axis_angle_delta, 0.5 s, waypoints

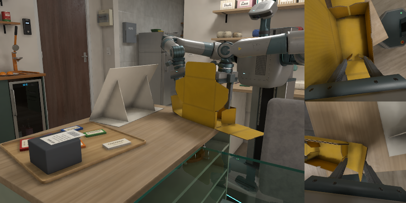R 605 -120 84, 1 26 -97, -4 -97 -26, 61. L 620 148 86, 0 -3 -100, -100 4 0, 66. Base. Camera 1508 823 345, -57 -79 -21, -81 59 0

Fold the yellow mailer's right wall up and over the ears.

right position: 0.1 0.7 -6.3; rotation: -1.00 0.07 -0.01 9.1; gripper: 6.1
left position: -0.1 0.0 -0.7; rotation: -0.09 0.84 -0.54 0.5; gripper: 6.6
base: 0.0 0.0 0.0
